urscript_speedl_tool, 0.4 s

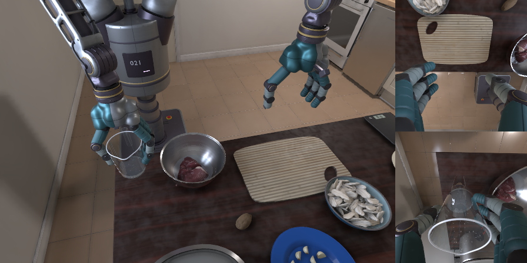R -251 655 551, 8 98 -16, 97 -4 24, 101, tips 0 -68 232, 37 46 235, 0 61 234, -37 53 234. L 349 531 721, 0 100 0, -97 0 -23, 144, tips 0 88 232, 37 -86 234, 0 -85 235, -37 -85 235. Camera 1597, 0 70 72, 100 0 0

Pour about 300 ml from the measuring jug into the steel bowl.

speedl(in_tool([0.027, -0.035, 0.176, 0.02, -0.04, -0.11]), a=5) # right
rq_move(146) # right
set_thumb([0.000, 0.000, 0.000]) # right
set_index([0.000, 0.000, 0.000]) # right
set_middle([0.000, 0.000, 0.000]) # right
set_ring([0.000, 0.000, 0.000]) # right
speedl(in_tool([0.002, 0.001, 0.001, 0.00, 0.00, 0.00]), a=5) # left
rq_move(71) # left
set_thumb([0.000, 0.000, 0.000]) # left
set_index([0.000, 0.000, 0.000]) # left
set_middle([0.000, 0.000, 0.000]) # left
set_ring([0.000, 0.000, 0.000]) # left
